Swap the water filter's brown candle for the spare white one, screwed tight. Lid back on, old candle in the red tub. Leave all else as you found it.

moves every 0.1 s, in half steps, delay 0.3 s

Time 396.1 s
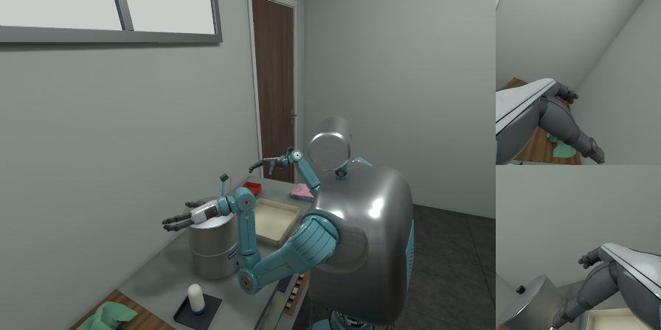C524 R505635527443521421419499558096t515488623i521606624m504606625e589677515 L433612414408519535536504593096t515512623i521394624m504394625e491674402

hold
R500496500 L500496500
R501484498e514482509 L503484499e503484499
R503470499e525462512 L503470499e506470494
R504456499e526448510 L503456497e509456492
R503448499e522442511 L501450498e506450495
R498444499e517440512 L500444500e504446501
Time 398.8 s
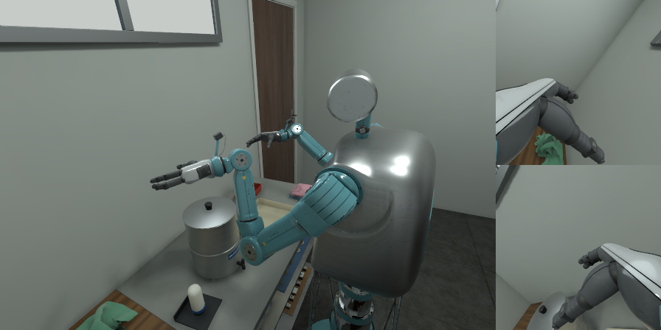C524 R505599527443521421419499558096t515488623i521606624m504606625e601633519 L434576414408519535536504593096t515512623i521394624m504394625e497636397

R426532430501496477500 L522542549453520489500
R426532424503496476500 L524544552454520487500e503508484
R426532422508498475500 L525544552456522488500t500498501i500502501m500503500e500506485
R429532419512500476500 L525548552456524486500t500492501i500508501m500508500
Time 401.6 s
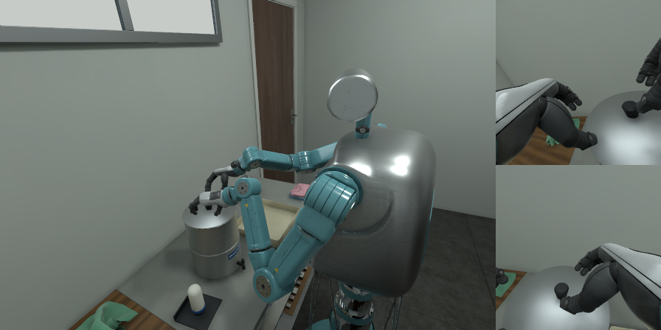C524 R454625466453580463429491570057t515511624i521583626m504584625e555615499 L449627434464587535593535508060t515491625i521416625m504416625e506648373

R482542490t500504500i500495500m500495500e494488500 L441494448e486486464
R483536488t500504500i500495500m500495500e492486498 L458496466e491490476
R485530489t500504500i500495500m500495500e490484497 L480498483e495496488
R488524490t499500500i500499500m499500500e492486499
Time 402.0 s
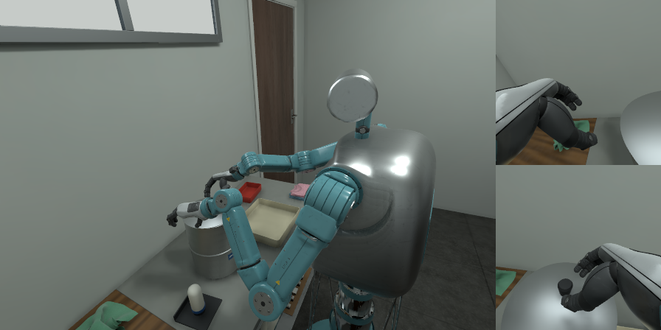C524 R453629465453580463429491570049t515515624i521579626m504579625e555614499 L436626420464587535593535508060t515491625i521416625m504416625e503645360

Rt500508499i500494499m500497500e496492501
R498502499t500502500i500499500m500499500
Rt500507499i500495499m500497500
Rt500498500i500502500m500499500 L500500500
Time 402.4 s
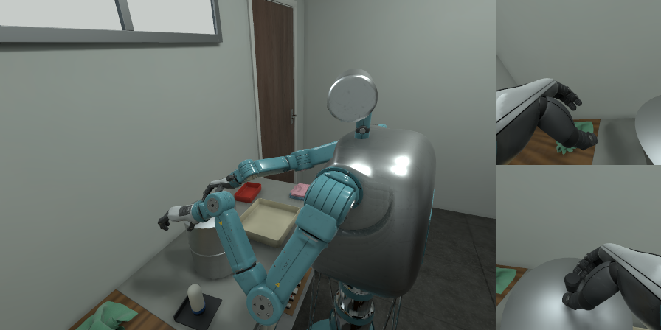C524 R449636462453580463429491570041t515518624i521574626m504574625e553611499 L431626415464587535593535508060t515491625i521416625m504416625e501644357

Rt500499500i500499500
R501500498t500503500i500497500m500495500
R501496498t500503500i500496500e498490506
Rt500504500i500496500e498488506
Rt500503500i500501500m500495500
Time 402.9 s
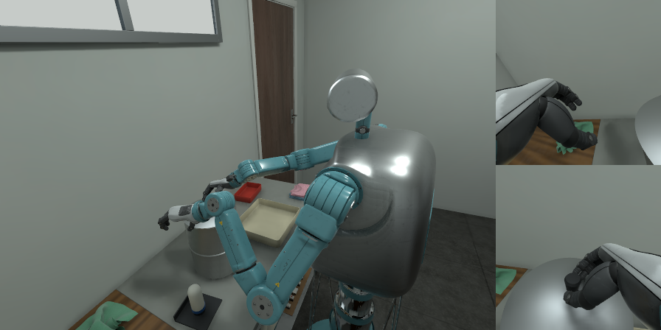C524 R449636462453580463429491570035t515522624i521571625m504573625e552610499 L431626415464587535593535508060t515491625i521416625m504416625e501644357

Rm500495500
Rt500498500
Rm500495500
Rm500495500
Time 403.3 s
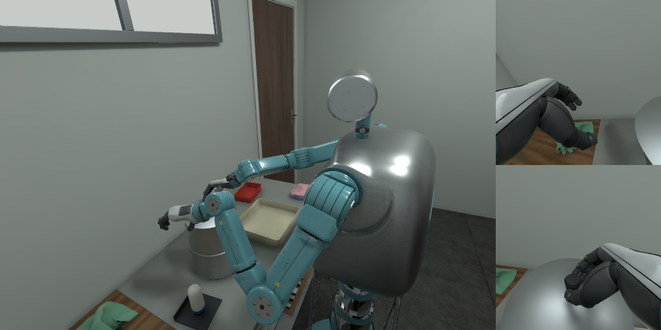C524 R449636462453580463429491570027t515526624i521569625m504567625e552609499 L431626415464587535593535508060t515491625i521416625m504416625e501644357

Rt500501500m500500499
Rt500508499i500495499m500499499
Rt501514497i500492498m500498498
R500498500t500507499i500496500m500499500
R500492500t500506499i500497500m500497500e498490506
